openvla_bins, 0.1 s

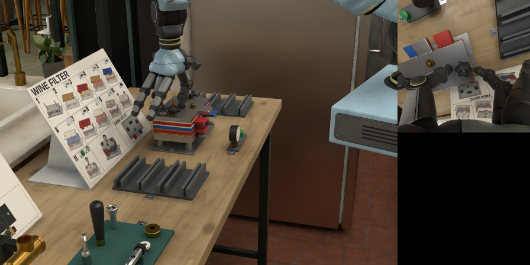R -76 -78 1588, 3 92 39, -63 32 -71, 50, tips 0 -37 176, 30 125 157, 0 36 178, -30 124 157. Camera 684, -2 -92 -39

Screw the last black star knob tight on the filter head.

128 128 128 128 128 128 69 128 128 128 128 128 128 128 128 128 128 128 128
